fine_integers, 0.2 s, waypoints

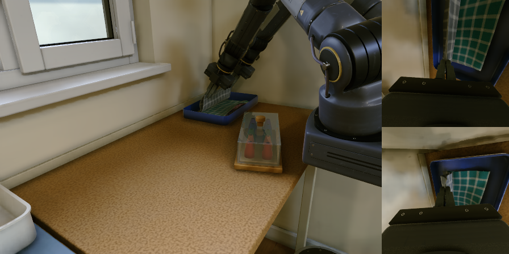R 662 -240 96, 53 7 -85, -84 -11 -53, 2. L 632 -44 96, 53 7 -84, -84 -10 -54, 2. Base. Camera -67 803 397, 64 -67 -37, -73 -68 -4
66191,-24047,9643,-20070,17603,-5053,227,63194,-4409,9574,-20015,17641,-5099,234,0,0,0

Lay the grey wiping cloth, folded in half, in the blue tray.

65097,-24249,8640,-20110,17637,-5073,126,61999,-4420,8492,-20091,17679,-5104,249,2,-13,-2
